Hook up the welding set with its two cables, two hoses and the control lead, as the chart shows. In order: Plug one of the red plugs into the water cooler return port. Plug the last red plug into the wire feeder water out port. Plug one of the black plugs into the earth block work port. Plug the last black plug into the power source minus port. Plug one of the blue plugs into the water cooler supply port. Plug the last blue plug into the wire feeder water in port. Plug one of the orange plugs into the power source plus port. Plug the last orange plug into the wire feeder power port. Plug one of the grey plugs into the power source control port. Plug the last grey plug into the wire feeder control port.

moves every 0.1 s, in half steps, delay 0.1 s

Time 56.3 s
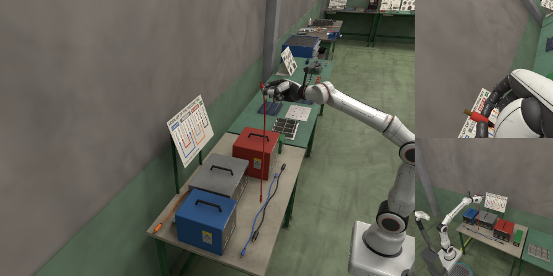C532 R560641586402520509511512599000t526551654i527580657m509564589r485561579l469559572e699667491

hold
hold
hold
hold
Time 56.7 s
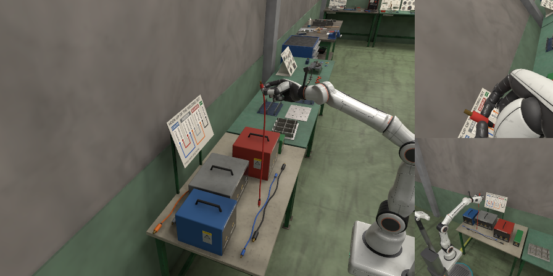C532 R560641586402520509511512599000t526551654i527580657m509564589r485561579l469559572e699667491

hold
hold
hold
hold
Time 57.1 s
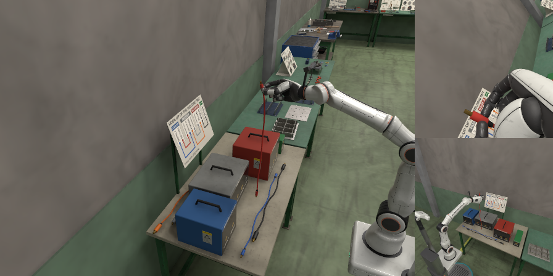C532 R560641586402520509511512599000t526551654i527580657m509564589r485561579l469559572e699667491

hold
hold
hold
hold
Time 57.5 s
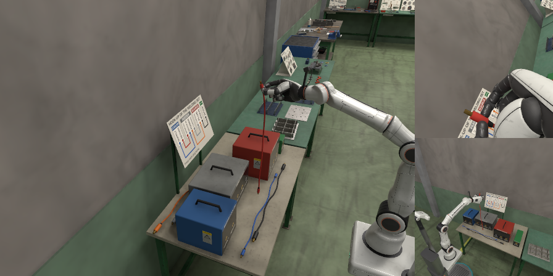C532 R560641586402520509511512599000t526551654i527580657m509564589r485561579l469559572e699667491

hold
Rt502518491i503479487r501501500
Rr502501500
Rr501500500
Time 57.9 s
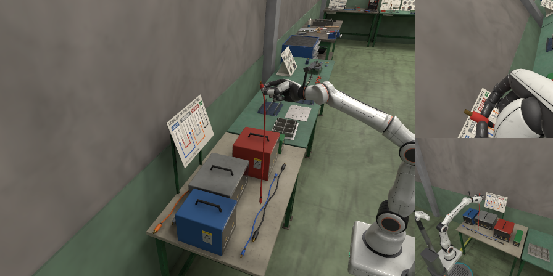C532 R560641586402520509511512599000t526551654i527580657m509564589r486561579l469559572e699667491

hold
hold
Rr499500499
hold
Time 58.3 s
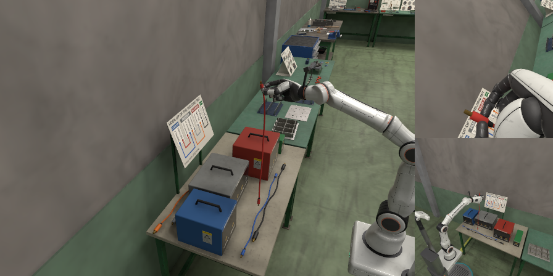C532 R560641586402520509511512599000t526551654i527580657m509564589r487561580l469559572e699667491

hold
hold
hold
hold
